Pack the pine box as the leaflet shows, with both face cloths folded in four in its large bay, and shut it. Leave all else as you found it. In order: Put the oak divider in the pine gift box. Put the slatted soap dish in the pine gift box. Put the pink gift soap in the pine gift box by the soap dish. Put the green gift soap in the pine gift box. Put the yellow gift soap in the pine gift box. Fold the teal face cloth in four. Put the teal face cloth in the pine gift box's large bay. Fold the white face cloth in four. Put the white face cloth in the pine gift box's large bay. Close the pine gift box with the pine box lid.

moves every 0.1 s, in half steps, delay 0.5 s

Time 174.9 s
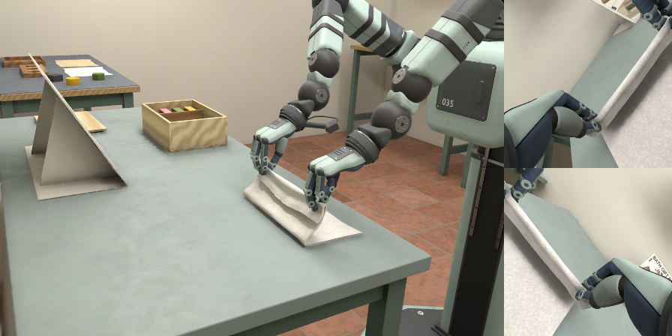C519 R510589494479597487419476447000t511530605i514543606m504542605r489538603e551501565 L532588451478597492591523534000t512470606i519458606m506457606r491464547e608491464

R511522507 L514520505
R506514505 L508514501
R504508504 L506510499
R504504502
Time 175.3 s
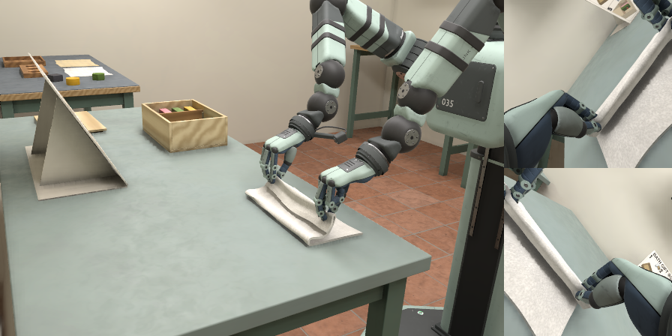C519 R515595497478596486419474448000t511530605i514543606m504542605r489538603e550503565 L537594453476597492591525534000t512470606i519457606m506457606r491464547e606493464

hold
hold
hold
R502500502504500496500t503520492i502488495m500496498r500503500 L504500500501500494500t503476491i498510496m498509495r500500501
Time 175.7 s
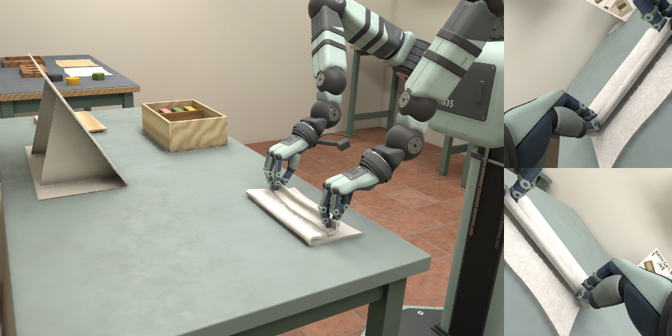C519 R517599498478597486419474448000t511530605i514543606m504542605r489538603e549505564 L539598454476597492591525534000t512470606i519457606m506457606r491464547e604495464

R504498504507500491500t502504498i502502500m499509501r499513502 L506500501503500490500t501494497i501495501m499495499r500501504
R508498503509500489500t501485500i503521501m499519501r499525501 L508498501505500488500t501514499i502478501m500481499r500502507
R510498505509500487500t501478500i502526500m500523500r500529500 L510498503505500486500t501522498i501475500m501478499r500501506
R512498503507500487500t500477499i501523498m500516499r501520499 L510498505505500486500t500524499i499477498m500479499r500501504
R512498505507500487500t500488499i501512498m500512499r501510498 L511498509505500488500t500513500i499487498m500487500r500501503
